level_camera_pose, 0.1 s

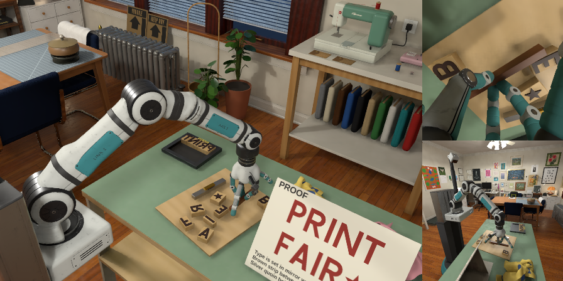R 133 976 1102, 0 100 0, -76 0 65, 10, tips 0 -11 147, 111 -36 129, 8 12 148, -7 12 148, -111 -36 129. Base. Camera 1044, 1 56 83, 100 -1 0
R533744525500600500424500565010t500500500i500500500m500500500r500500500l500500500 B500500500

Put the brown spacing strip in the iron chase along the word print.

R530741532500600500431500573000t500518489m496488494r505488494
